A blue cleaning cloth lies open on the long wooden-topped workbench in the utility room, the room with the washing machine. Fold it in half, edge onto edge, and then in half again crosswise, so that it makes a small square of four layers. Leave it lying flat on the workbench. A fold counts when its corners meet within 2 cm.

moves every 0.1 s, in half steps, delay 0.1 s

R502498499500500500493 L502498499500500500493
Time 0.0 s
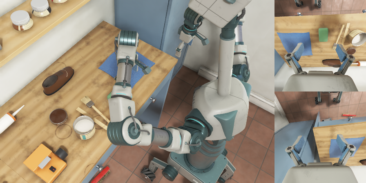C555 R572732471500600500437500422096e635696517 L503716414500600499437499422096e503691339

R489502504500510500500 L499504509500510500500
R467506510500526500487 L495516521500526500487
R448512515500542500500 L489528534500542500500
R436518518500552500493e462492489 L485536544501552502493
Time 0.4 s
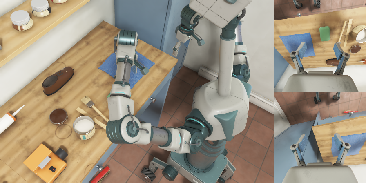C555 R567733472501600499427500431083e633695516 L502719417500600499427499431083e502692341

R427520521501560502500e456490485 L483538551503560501500
R419520524501566502493e446492482 L482542554502564499493
R414524526501568502500e441496480 L481546556500568500500
R411526525501570502495e438498477 L481548558501570502495
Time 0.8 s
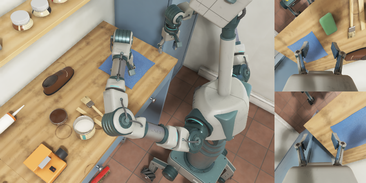C555 R550738477501600499404501471069e623693513 L497729429500600499404500471069e497697350

R411524525501570502500 L482548560503570501500
R414520526501570502500 L481544558503570501500e486528554
R419522524501568504500 L482544554503566501500e489526551
R425520522503562503500 L485540551503560501500
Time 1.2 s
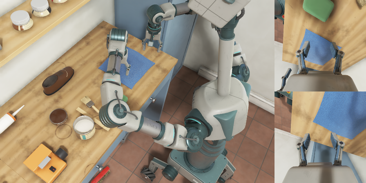C555 R531744483501600499403501522064e610693507 L493740441500600500403500523065e493703361

R434518518501554502500 L487534545501554502500
R444514517501546502500 L489530538501546502500
R464508512501532502500 L495518526503530501500
R486502503 L500504511503512501500
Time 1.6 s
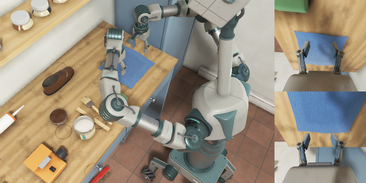C555 R517748487501600499418501557064e598695502 L490748451500600499418501557065e492708371

L502496499
R504496499
R503496501501500502500
hold
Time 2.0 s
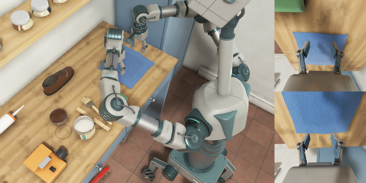C555 R516748487500600500419500559064e596696501 L490748451500600500419500559065e492709371

hold
L506494498
hold
hold
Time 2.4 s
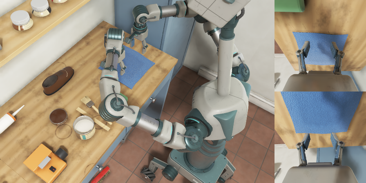C555 R516748487500600500419500559064e596696501 L490748451500600500419500559065e492709371

R502502499 L503502501
R503530501 L501528502
R501556504e491522510 L500556504e489522506
R501558504 L500560504
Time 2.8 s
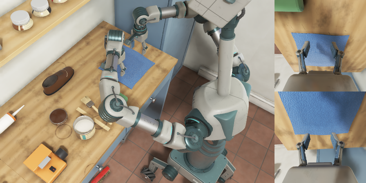C555 R516753487500600500419500559064e596697502 L490752451500600500419500559065e491710371

R502544499 L503544501
R504532499 L504532499
R504524499 L504524499
R504516500 L504514499
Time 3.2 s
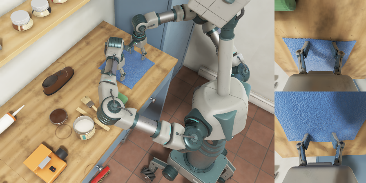C555 R516762488500600500419500559065e596700504 L490762452500600501419499559065e489715371

hold
R501514502
hold
R501512502499500498490 L501508502497500499490
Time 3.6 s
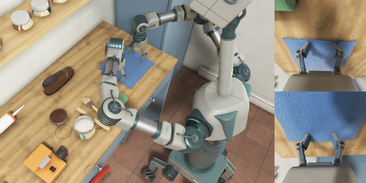C555 R516762487499600500419499559066e596700504 L490762452500600501419499559066e489715370

R500506500499500498490 L501504504497500499490
R499500498499500498490 L502498506497500499490
R499500498499500498490 L503500503499500498490
R501500497499500498490 L503500501500500500490
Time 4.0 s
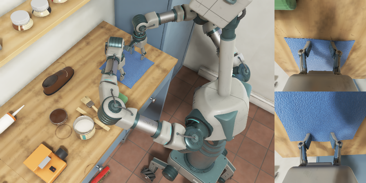C555 R516761487499600500419500559054e595700504 L490761452500600500419500559054e489715371

R503502501500500500490 L501500497500500500490
R503502501500500500490 L501500497498500501490
R503504503500500500490 L499502498498500501490
R503504503500500500490 L499504498500500500490
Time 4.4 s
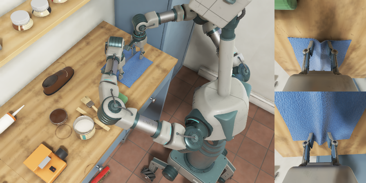C555 R516760487500600500420500559037e595700504 L490761452500600500419500559036e489715371

R503506503499500498490 L499504496500500500490
R503508503499500498490 L499506496498502501490
R503508503500500500490 L499506498498500501490
R503504503502500499490 L499502498498500501491
